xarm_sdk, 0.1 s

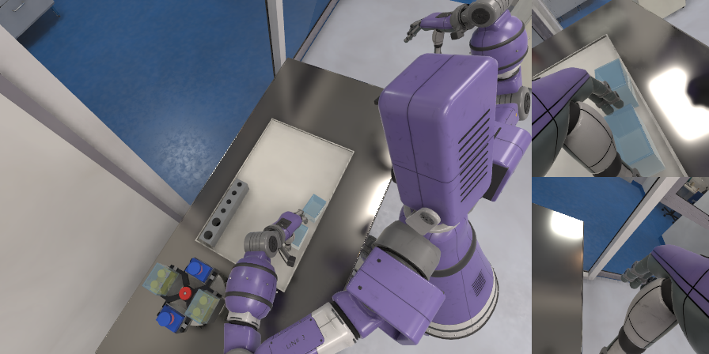R 323 -517 283, 0 0 -100, 96 -27 0, 96, tips 15 -12 123, 21 106 124, 4 106 125, -12 107 122. L 302 149 66, -14 -3 -99, -19 98 0, 87, tips 15 4 124, 24 -98 125, 6 -98 125, -10 -41 66. Base. Camera 150 319 1030, 34 -25 -91, -76 -65 -11
right.set_servo_cartesian([322.9, -517.1, 282.6, 179.8, 0.2, 74.6])
right.set_gripper_position(850)
right.move_thumb(15.0, -12.0, 123.1)
right.move_index(21.1, 105.7, 124.2)
right.move_middle(4.0, 106.2, 125.3)
right.move_ring(-12.5, 106.7, 121.6)
left.set_servo_cartesian([301.9, 149.4, 65.6, -179.8, -8.1, -168.8])
left.set_gripper_position(768)
left.move_thumb(15.1, 4.2, 124.5)
left.move_index(24.1, -97.6, 125.4)
left.move_middle(6.4, -97.6, 125.5)
left.move_ring(-9.9, -40.6, 65.9)
base.move(0.0, 0.0, 0.0)

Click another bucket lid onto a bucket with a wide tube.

right.set_servo_cartesian([322.8, -517.1, 282.7, 179.8, 0.2, 74.6])
right.move_thumb(14.9, -11.9, 123.1)
right.move_middle(3.9, 106.2, 125.3)
right.move_ring(-12.6, 106.7, 121.6)
left.set_servo_cartesian([301.9, 149.4, 61.6, -179.8, -8.0, -168.7])
left.move_thumb(15.2, 4.1, 124.5)
left.move_index(24.0, -97.7, 125.4)
left.move_middle(6.3, -97.8, 125.5)
left.move_ring(-9.9, -40.6, 66.0)
